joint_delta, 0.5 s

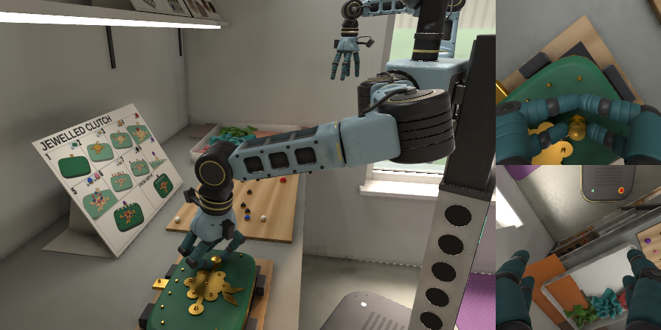R joints -1 140 24 114 -36 85 123, 365 -247 327, 0 0 -100, 0 100 0, 112, tips 19 -66 131, 19 66 131, -19 66 131, -19 -66 131. L joints 81 124 -98 104 -84 65 -121, 244 604 50, 17 -2 -98, -15 -99 0, 0, tips 19 6 107, 19 -6 108, -19 -18 108, -19 16 108. Torso joints 626. Base. Camera -167 1001 476, 58 -73 -36, -78 -62 0

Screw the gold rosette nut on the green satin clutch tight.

R500499499500500500500500 L504497500492521516369501t500495496i500508493m500510493r500490493 B500500500
